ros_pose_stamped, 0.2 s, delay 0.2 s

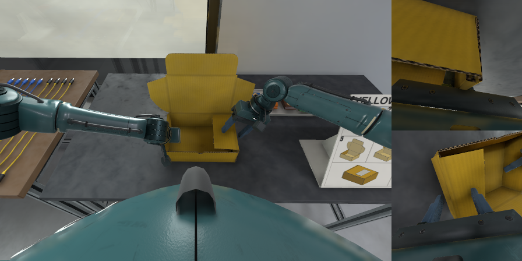R 484 -132 78, 1 42 -91, 1 91 42, 60. L 494 106 25, 51 0 -86, 1 100 1, 9. Base. Head 0 52. Camera 103 0 564, 62 0 -78, 0 -100 0
right_pose: {position: {x: 0.4844, y: -0.1317, z: 0.0782}, orientation: {x: 0.005, y: 0.976, z: 0.217, w: 0.005}}
right_gripper: {position: 0.0600}
left_pose: {position: {x: 0.4945, y: 0.1061, z: 0.0254}, orientation: {x: 0.006, y: 0.964, z: 0.001, w: 0.266}}
left_gripper: {position: 0.0089}
base: {forward: 0.0000, left: 0.0000, turn_left: 0.000}
head: {pan: 0.001, tilt: 0.900}

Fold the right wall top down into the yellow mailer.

right_pose: {position: {x: 0.4860, y: -0.1244, z: 0.0530}, orientation: {x: 0.017, y: 0.988, z: 0.114, w: 0.107}}
left_pose: {position: {x: 0.4952, y: 0.1061, z: 0.0193}, orientation: {x: 0.006, y: 0.960, z: 0.001, w: 0.279}}
left_gripper: {position: 0.0000}
base: {forward: 0.0001, left: 0.0000, turn_left: 0.000}
head: {pan: 0.003, tilt: 0.898}
